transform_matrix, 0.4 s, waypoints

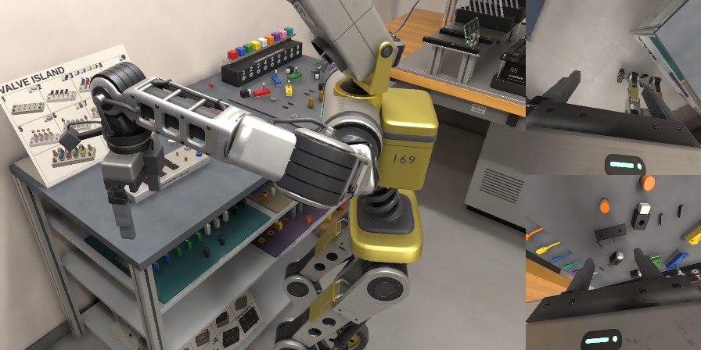R 102 -810 85, 27 -24 -93, 67 74 0, 71. L 385 383 317, 0 0 -100, 0 -100 0, 110. Base. Camera 103 933 805, 12 -80 -59, -99 -15 1
right matrix: -0.695 0.668 0.265 0.102 0.623 0.744 -0.241 -0.810 -0.358 -0.002 -0.934 0.085; gripper: 0.071
left matrix: 1.000 0.001 0.000 0.385 0.001 -1.000 0.000 0.383 0.000 0.000 -1.000 0.317; gripper: 0.110
base: 0.000 0.000 0.000

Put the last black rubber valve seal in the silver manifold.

right matrix: -0.697 0.667 0.265 0.099 0.621 0.745 -0.242 -0.806 -0.359 -0.003 -0.933 0.067
left matrix: 1.000 0.001 0.001 0.385 0.001 -1.000 0.000 0.383 0.001 0.000 -1.000 0.317
